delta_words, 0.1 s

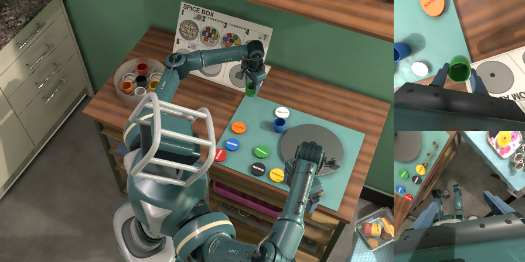R 248 1216 634, 0 100 0, 43 0 -90, 110. L 168 1445 1250, 0 100 1, -50 -1 86, 48. Base. Camera 2348, -3 81 58, 100 4 0

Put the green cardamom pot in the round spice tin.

R right 0 L left 36 up 16 away 14 tipaway 0 close 10
